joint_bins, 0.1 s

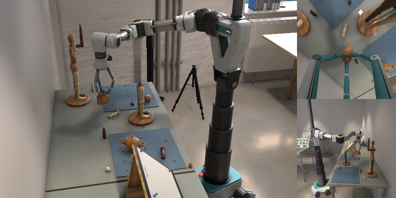R joints 75 44 -72 91 78 -97 -45, 640 -271 205, 1 0 -100, 1 100 0, 28, tips 0 -19 198, 18 11 199, -18 11 199. Torso joints 493. Base. Camera 1297 1287 1050, -46 -76 -47, -85 52 0

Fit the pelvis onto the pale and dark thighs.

129 131 130 137 132 125 161 19 128 128 128 128 128 128 128 128 128 128 128 128 128
